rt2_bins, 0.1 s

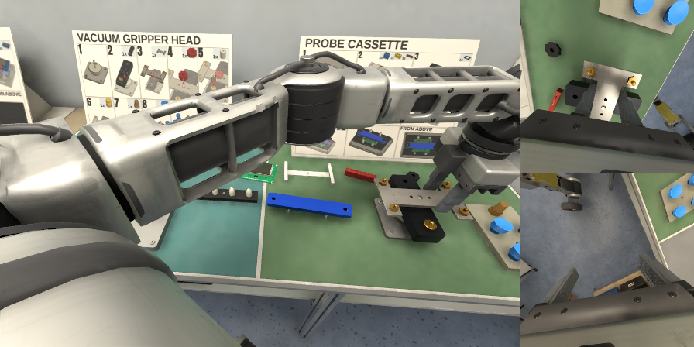R 351 -370 206, 0 0 -100, 97 24 0, 110. L 526 -65 86, 0 0 -100, -84 -54 0, 40. Base. Head 36 46. Camera 105 48 429, 56 41 -72, 59 -80 0

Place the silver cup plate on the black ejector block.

0 128 128 128 128 128 128 0 128 128 128 128 128 128 186 128 128 128 128 128
